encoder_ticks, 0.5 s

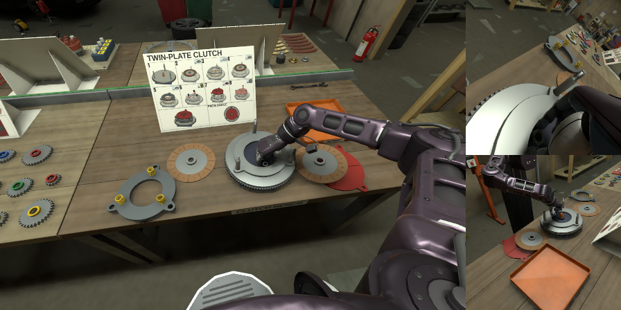R joints 70 60 -89 90 116 -57 -71, 458 -212 915, -1 0 -100, 5 100 0, 14, tips 12 21 104, 13 59 105, 5 37 63, -8 34 56, -18 33 50. Torso joints 719. Base. Head -13 52. Camera 124 -20 1434, 60 -14 -79, -23 -97 0
2846,2731,1038,3076,3370,1399,1240,14,12,21,104,13,59,105,5,37,63,-8,34,56,-18,33,50,719,0,0,2048,1897,2639

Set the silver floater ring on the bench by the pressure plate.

2845,2731,1038,3075,3370,1399,1239,6,13,27,105,13,55,105,5,37,63,-8,34,55,-17,33,50,719,0,0,2048,1897,2639
